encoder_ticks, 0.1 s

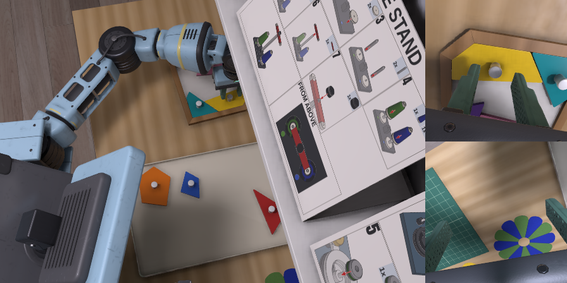R joints 170 32 -85 89 -54 115 -114, 461 -166 286, 0 0 -100, 0 100 0, 110. L joints 143 59 -91 73 94 -102 116, 591 481 60, 0 0 -100, -98 -22 0, 38. Torso joints 200. Base. Camera 453 -277 1399, 6 41 -91, 100 -1 6
3977,2415,1076,3055,1435,3352,749,110,3674,2724,1010,2875,3113,886,3372,38,200,0,0,2048

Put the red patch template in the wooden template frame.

3977,2416,1076,3055,1435,3352,749,110,3676,2695,1023,2880,3118,874,3312,38,200,0,0,2048
